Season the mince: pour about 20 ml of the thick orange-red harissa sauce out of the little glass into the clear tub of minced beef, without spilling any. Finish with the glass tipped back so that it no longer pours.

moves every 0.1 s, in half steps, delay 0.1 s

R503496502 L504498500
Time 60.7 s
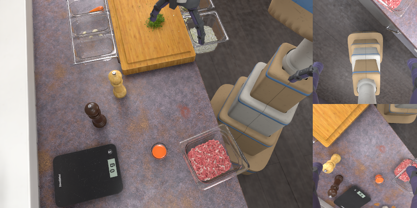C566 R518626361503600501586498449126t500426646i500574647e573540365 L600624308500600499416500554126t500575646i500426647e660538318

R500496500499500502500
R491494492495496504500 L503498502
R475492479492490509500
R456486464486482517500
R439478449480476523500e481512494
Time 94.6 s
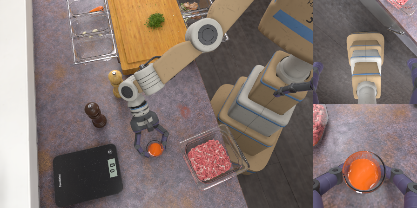C566 R503704296528566431408498461042t500469646i500528646e539640365 L599644308500600499416501554126t500575646i500426647e659560314

hold
Rt500510498i500486497
Rt500501500i500498500
Rt500498500i500502500
Rt500496500i500504500
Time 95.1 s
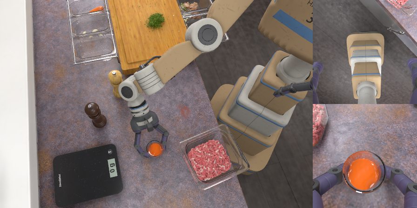C566 R503704296528566431408498461045t500468646i500529647e539640365 L599644308500600499416501554126t500575646i500426647e659560314

Rt500491500i500510500
Rt500486500i500515500
Rt500491500i500511500
Rt500496500
hold
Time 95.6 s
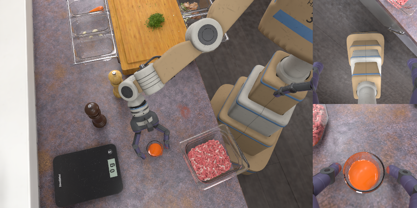C566 R503704296528566431408498461071t500455646i500543647e539640365 L600644308500600499416501554126t500575646i500426647e659560314

Rt500501500
R506488506t500499500i500501500
R504472509
R502454513t500498500i500503500
R500438516e501480489
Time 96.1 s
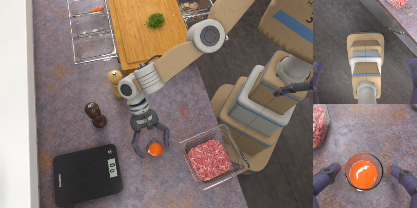C566 R502701297528566430408497461073t500454646i500544647e540640364 L599644308500600499416501554126t500575646i500426647e659560314

R498426520t500498500e498478492
R497414521
R497412521i500502500
R497414521i500501500
R498426520i500501500
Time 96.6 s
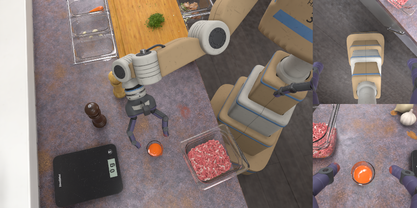C566 R500681301527566430408497461077t500452646i500547647e542636361 L600644308500600499416501554126t500575646i500426647e659560314

R500446516
R502466513
R504482509
hold
R505496503
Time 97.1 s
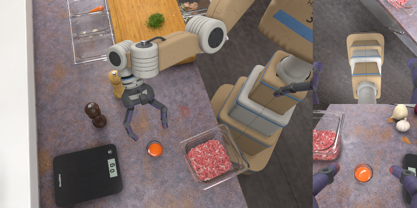C566 R499672303528566431408497461078t500452646i500547647e539635363 L599644308500600499416501554126t500575646i500426647e659560314

hold
hold
hold
hold
hold
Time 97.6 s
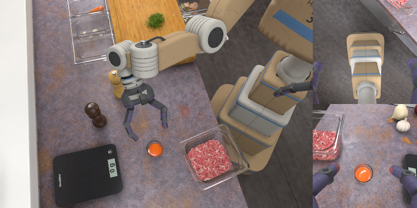C566 R499672303528566431408498461078t500452646i500547647e539635363 L599644308500600499416501554126t500575646i500426647e659560314

hold
hold
hold
hold
hold
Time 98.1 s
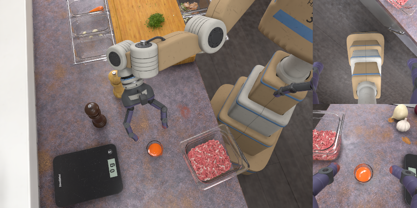C566 R499672303528566431408498461078t500452646i500547647e539635363 L599644308500600499416501554126t500575646i500426647e659560314

hold
hold
hold
hold
hold
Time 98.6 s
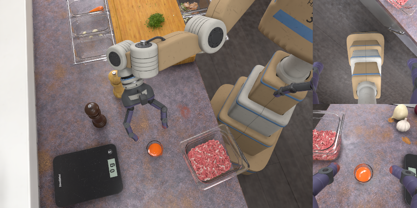C566 R499672303528566431408498461078t500452646i500547647e539635363 L599644308500600499416501554126t500575646i500426647e659560314

hold
hold
hold
hold
hold
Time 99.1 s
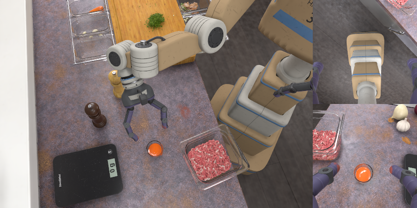C566 R499672303528566431408498461078t500452646i500547647e539635363 L599644308500600499416501554126t500575646i500426647e659560314

hold
hold
hold
hold
hold
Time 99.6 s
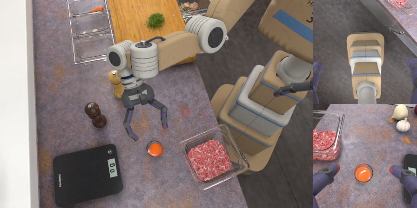C566 R499672303528566431408498461078t500452646i500547647e539635363 L599644308500600499416501554126t500575646i500426647e659560314

hold
hold
hold
hold
hold
